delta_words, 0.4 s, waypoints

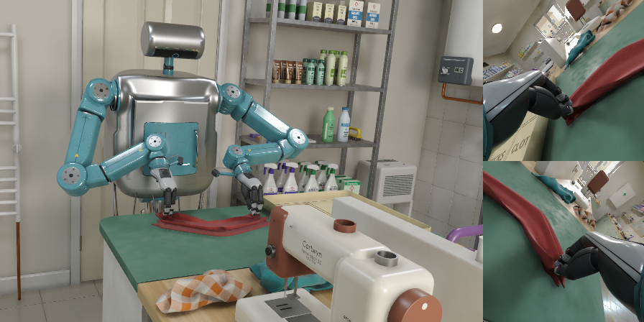R -196 521 1550, 2 100 -6, 40 -7 -92, 0, tips 15 39 125, 22 50 126, 6 49 125. L 83 524 1626, 19 94 -28, -54 34 77, 0, tips 15 -37 125, 21 -49 125, 7 -49 125. Base. Camera 1417, 2 21 98, 100 -7 0

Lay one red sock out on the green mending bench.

R left 2 down 6 away 3t504535482i497477488m499489493 L left 2 down 6 away 4 ccw 1t505466483i497522489m499510494 B500500500
